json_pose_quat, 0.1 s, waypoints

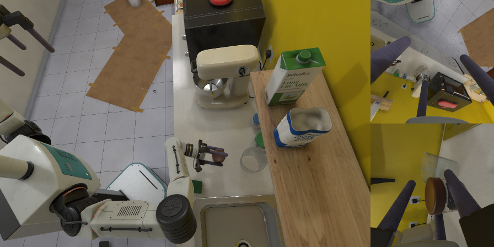R 622 -462 1061, 53 -80 -28, -80 -36 -48, 71. L 370 136 1604, 0 0 -100, 0 100 0, 116. Camera 422 -564 2013, 20 35 -91, 67 -73 -13
{"right": {"position": [0.622, -0.462, 1.061], "rotation": [0.136, 0.582, -0.547, 0.586], "gripper": 0.071}, "left": {"position": [0.370, 0.136, 1.604], "rotation": [0.000, 0.001, 1.000, 0.000], "gripper": 0.116}}

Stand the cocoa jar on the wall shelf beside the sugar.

{"right": {"position": [0.622, -0.462, 1.091], "rotation": [0.136, 0.581, -0.547, 0.587], "gripper": 0.066}, "left": {"position": [0.370, 0.137, 1.604], "rotation": [0.001, 0.001, 1.000, 0.000]}}
